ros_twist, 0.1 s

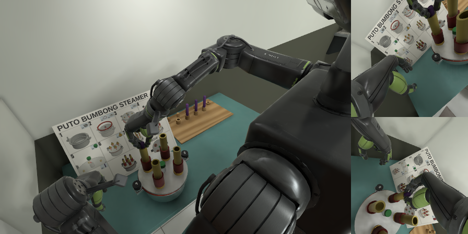R 403 191 1046, 5 -4 -100, 79 61 2, 9, tips 15 32 124, 24 56 126, 6 56 126, -10 42 59, -22 41 53. L 369 369 972, 0 0 -100, -93 36 0, 41, tips 15 -19 124, 23 -75 125, 6 -75 125, -10 -40 66, -22 -39 60. Base. Camera 11 356 1470, 61 -49 -62, -66 -75 -6

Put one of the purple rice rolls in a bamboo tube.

right_twist: {linear: {x: 0.000, y: 0.000, z: 0.000}, angular: {x: 0.00, y: 0.00, z: 0.00}}
right_gripper: {position: 0.019}
right_thumb: {thumb_x: -0.001, thumb_y: -0.047, thumb_z: 0.001}
right_index: {index_x: 0.006, index_y: 0.058, index_z: 0.001}
right_middle: {middle_x: 0.000, middle_y: 0.057, middle_z: 0.001}
right_ring: {ring_x: 0.000, ring_y: 0.000, ring_z: 0.000}
right_little: {little_x: 0.000, little_y: 0.000, little_z: 0.000}
left_twist: {linear: {x: 0.000, y: 0.000, z: 0.000}, angular: {x: 0.00, y: 0.00, z: 0.00}}
left_gripper: {position: 0.041}
left_thumb: {thumb_x: 0.000, thumb_y: 0.000, thumb_z: 0.000}
left_index: {index_x: 0.000, index_y: 0.000, index_z: 0.000}
left_middle: {middle_x: 0.000, middle_y: 0.000, middle_z: 0.000}
left_ring: {ring_x: 0.000, ring_y: 0.000, ring_z: 0.000}
left_little: {little_x: 0.000, little_y: 0.000, little_z: 0.000}
cmd_vel: {linear: {x: 0.000, y: 0.000}, angular: {z: 0.00}}
